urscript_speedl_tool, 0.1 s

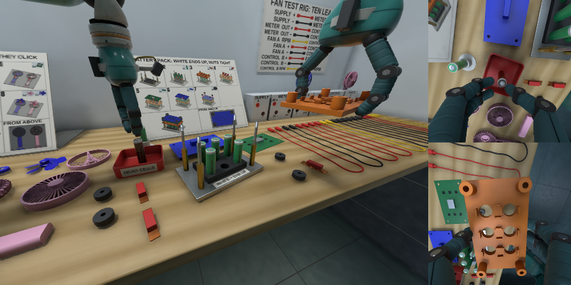R 213 42 271, 0 100 0, 56 0 -83, 85, tips 0 -52 146, 12 50 147, -12 50 147. L -177 102 303, 0 100 0, 59 0 -81, 18, tips 0 18 145, 12 -17 147, -12 -17 147. Head -6 25. Camera 201, 0 42 91, 100 0 0

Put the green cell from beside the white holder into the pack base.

speedl(in_tool([0.000, 0.000, 0.000, 0.00, 0.00, 0.00]), a=5) # right
rq_move(112) # right
set_thumb([0.000, 0.000, 0.000]) # right
set_index([0.000, 0.000, 0.000]) # right
set_middle([0.000, 0.000, 0.000]) # right
speedl(in_tool([0.082, -0.166, -0.040, 0.00, 0.01, -1.48]), a=5) # left
rq_move(216) # left
set_thumb([0.000, 0.012, 0.001]) # left
set_index([0.000, 0.000, 0.000]) # left
set_middle([0.000, 0.000, 0.000]) # left
set_head([0.00, 0.00])
